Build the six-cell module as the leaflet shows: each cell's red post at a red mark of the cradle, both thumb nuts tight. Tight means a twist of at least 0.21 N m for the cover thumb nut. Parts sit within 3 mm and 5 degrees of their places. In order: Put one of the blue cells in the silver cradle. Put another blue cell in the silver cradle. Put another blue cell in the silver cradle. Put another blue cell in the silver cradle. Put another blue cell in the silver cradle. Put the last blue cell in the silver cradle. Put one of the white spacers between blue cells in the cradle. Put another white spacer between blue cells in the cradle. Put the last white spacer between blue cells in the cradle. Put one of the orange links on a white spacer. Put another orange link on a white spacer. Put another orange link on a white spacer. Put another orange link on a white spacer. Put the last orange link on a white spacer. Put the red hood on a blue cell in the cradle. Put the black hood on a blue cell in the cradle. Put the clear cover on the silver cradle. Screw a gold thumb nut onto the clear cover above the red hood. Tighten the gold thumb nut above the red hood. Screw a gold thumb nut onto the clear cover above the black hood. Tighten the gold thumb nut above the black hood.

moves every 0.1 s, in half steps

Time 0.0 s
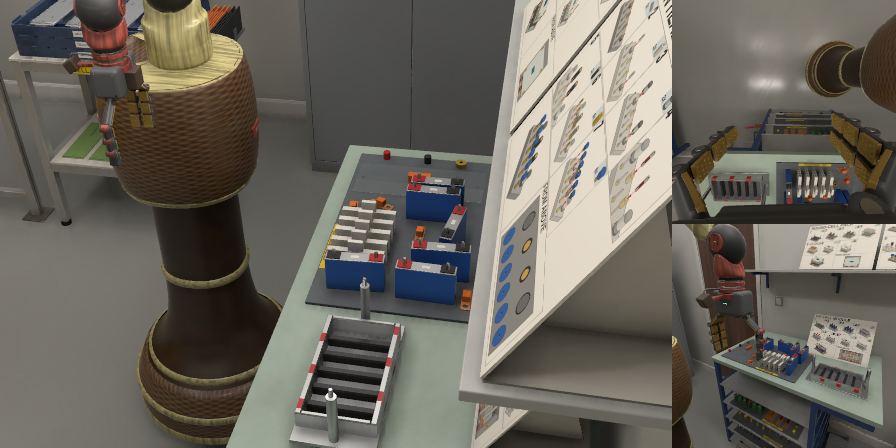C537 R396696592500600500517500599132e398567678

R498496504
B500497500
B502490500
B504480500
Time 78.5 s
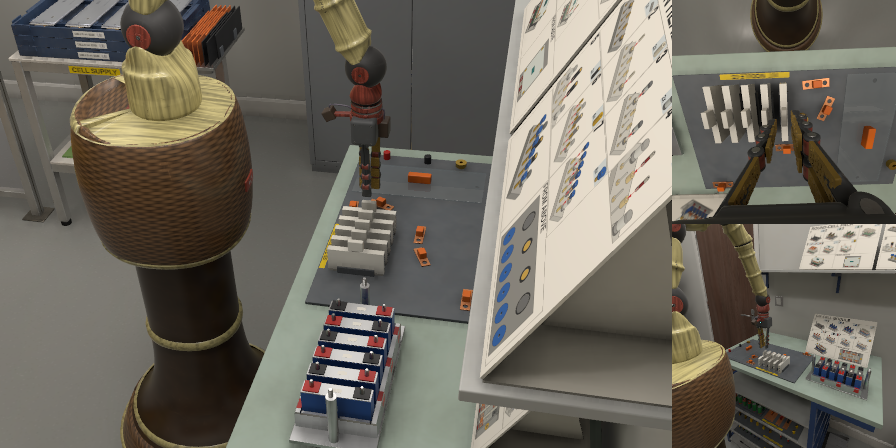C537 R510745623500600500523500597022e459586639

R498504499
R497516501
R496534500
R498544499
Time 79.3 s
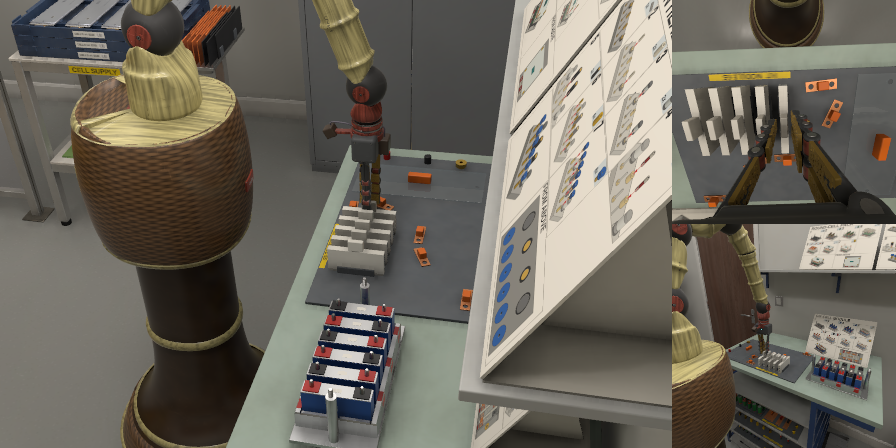C537 R510755623500600500523500597022e465593637

hold
R498496499500500500478
hold
hold
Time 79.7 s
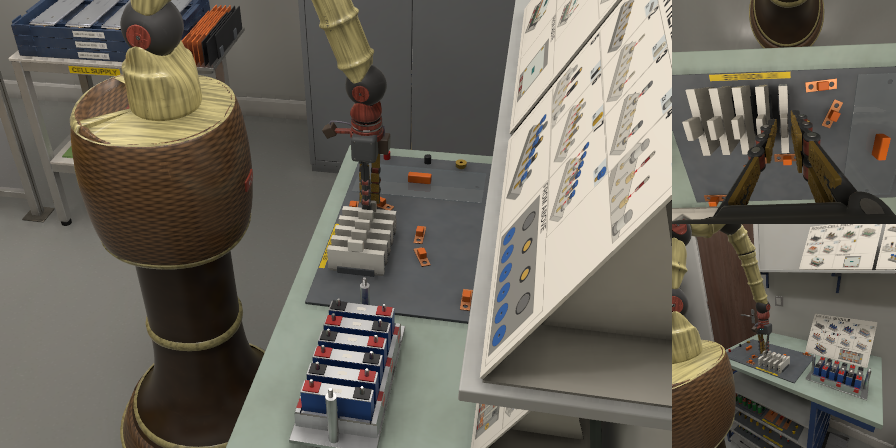C537 R510755623500600500523500597022e465593637

hold
hold
hold
hold
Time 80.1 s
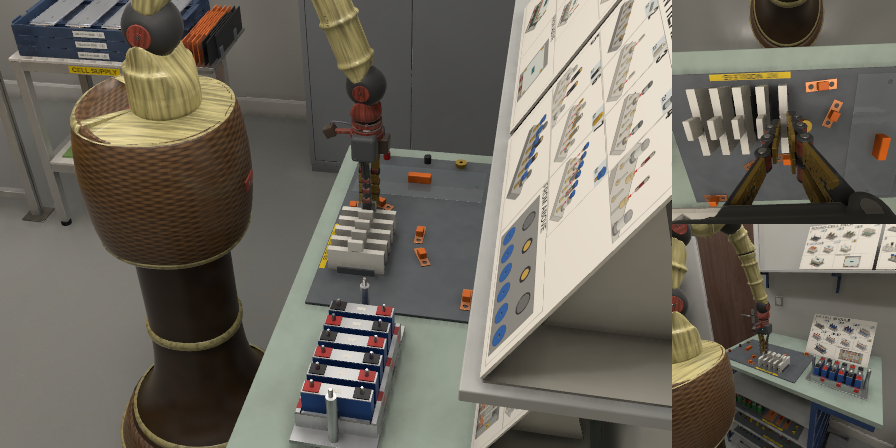C537 R510755623500600500523500597009e465593637

hold
hold
hold
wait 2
R497486501
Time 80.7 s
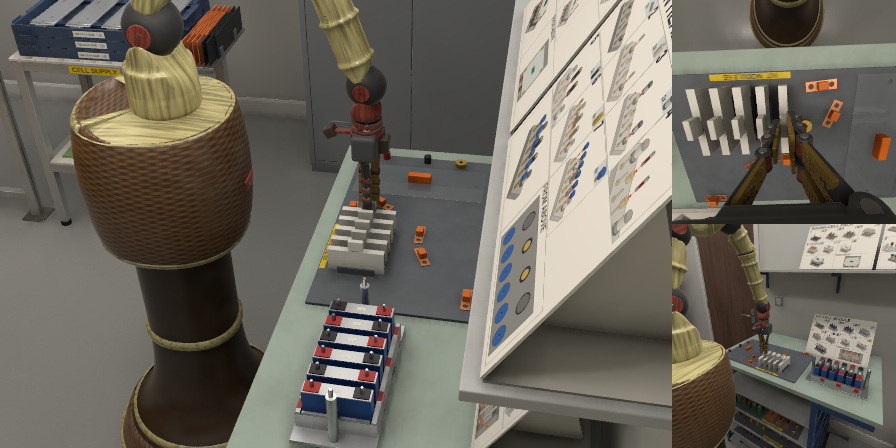C537 R510755623500600500523500597009e465593637

R497470501
R498434499
R497402497
R499378482
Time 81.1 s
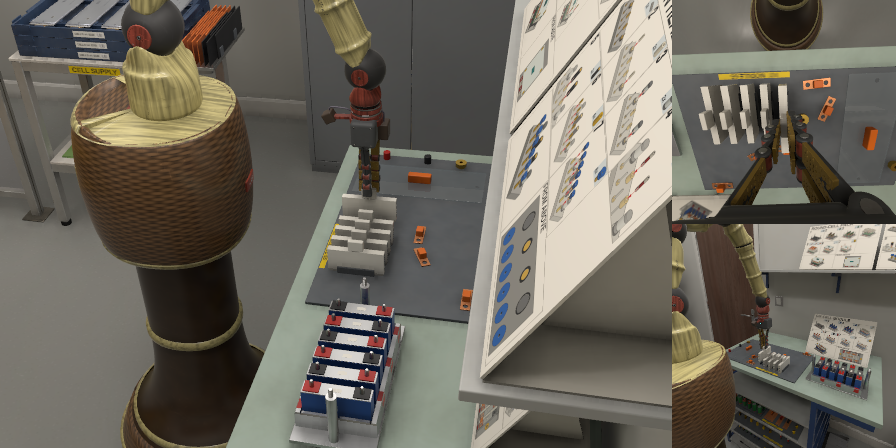C537 R510743623500600500522500597009e457585640

R496376463
R493394431
R490420402
R489456380
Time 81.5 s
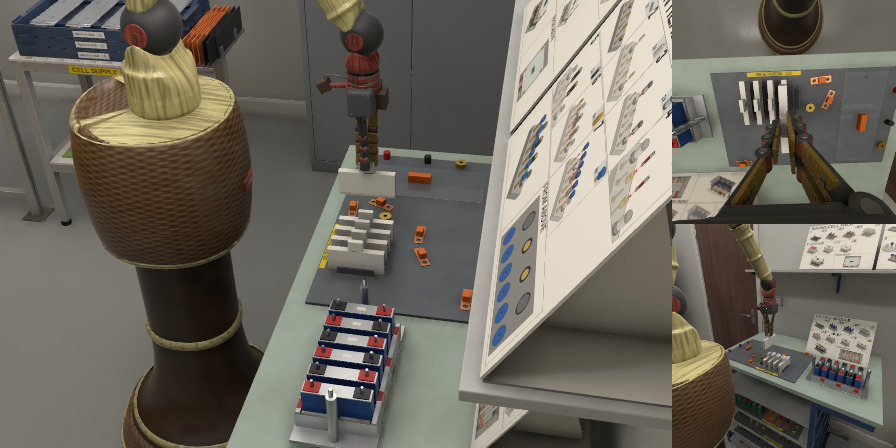C537 R509722611501600500522499597009e445575638

R490480367
R487496364
R487496364
R485498365
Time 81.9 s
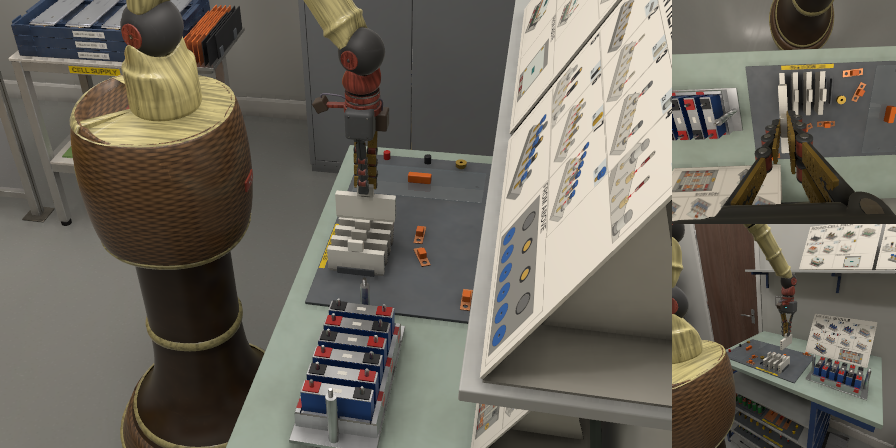C537 R507720583500600501523499597009e445578626

R485498365
R485498365
R487500365
R488500368
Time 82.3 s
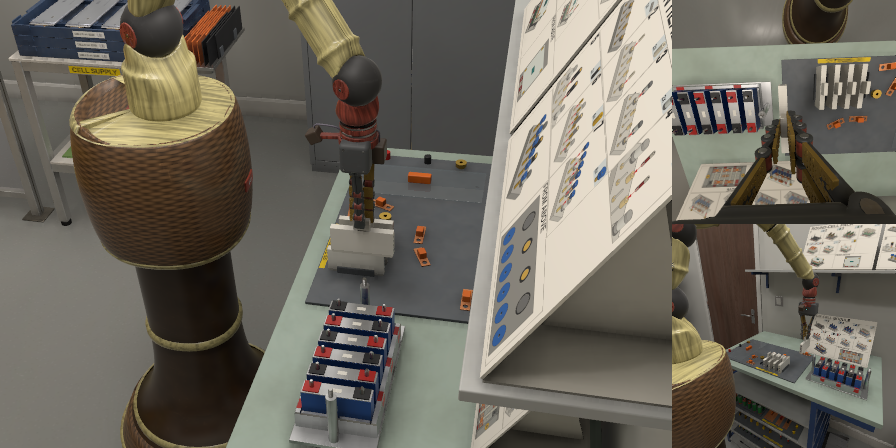C537 R505719555500600501523499597009e447584611

R487502374
R488514397
R490530424
R492546457
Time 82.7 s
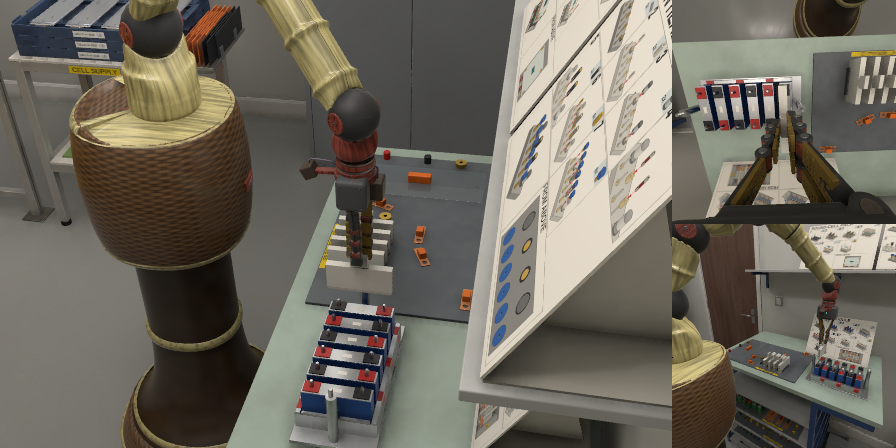C537 R503723533500600501522499597009e448592599

R497550481
R498542499
R499522502
R497508503
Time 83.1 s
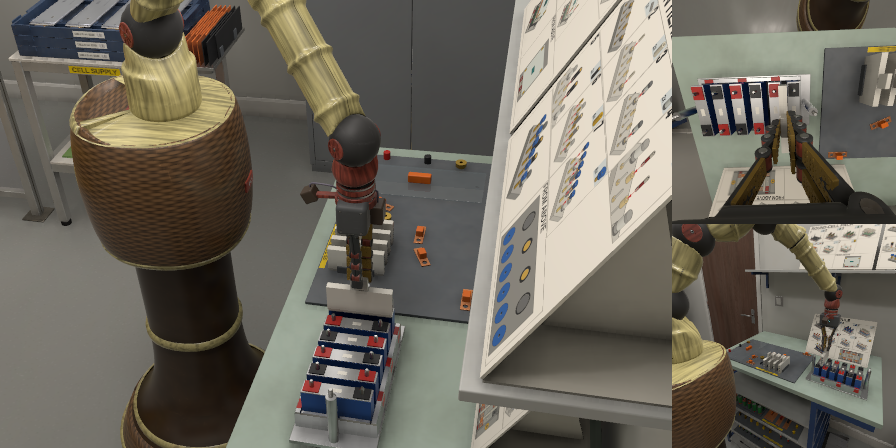C537 R503732530500600500522500597009e450597595

hold
hold
R499496502
hold
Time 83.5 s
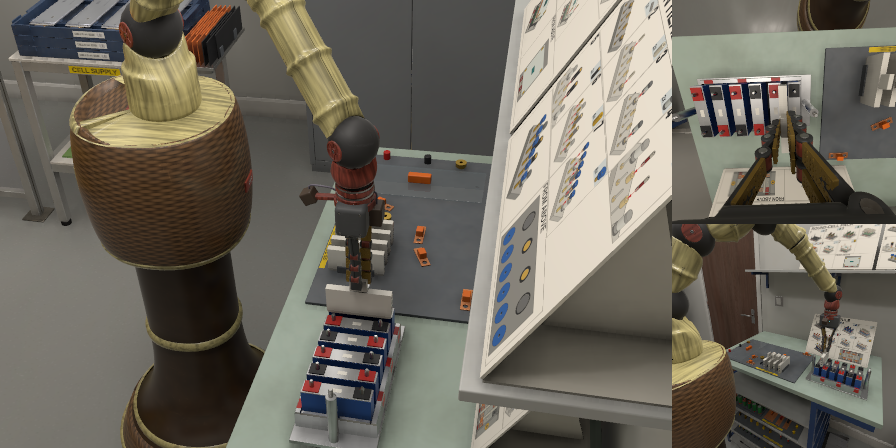C537 R502732530500600500523500597009e451598595

hold
R498494505
hold
R498494505
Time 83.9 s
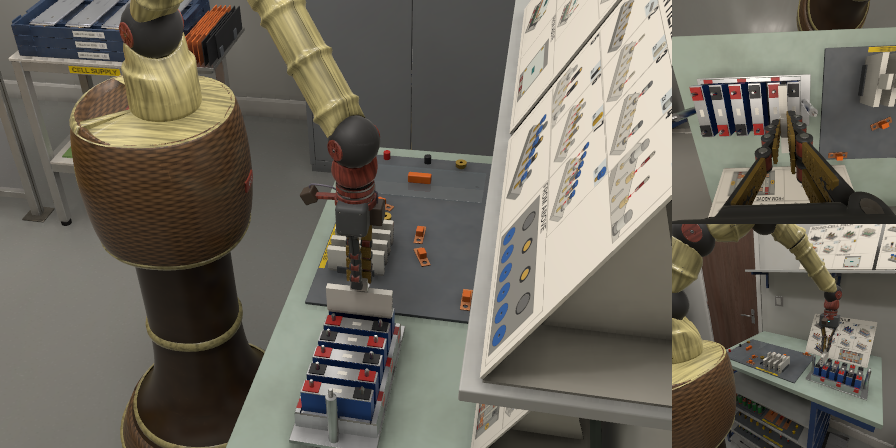C537 R503732531500600500523500597009e450597595

R498496504
hold
hold
R497500503
R496504505
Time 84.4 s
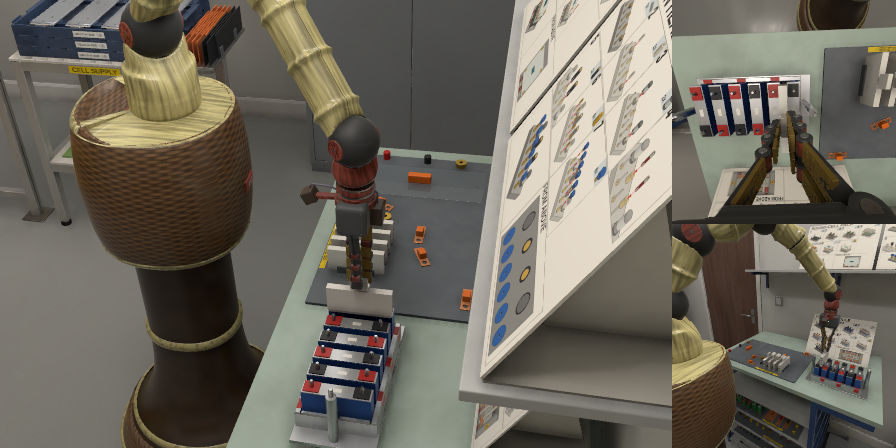C537 R503732531500600500522500597009e451598595

R496516505
R496528505
R497538503
R498540504
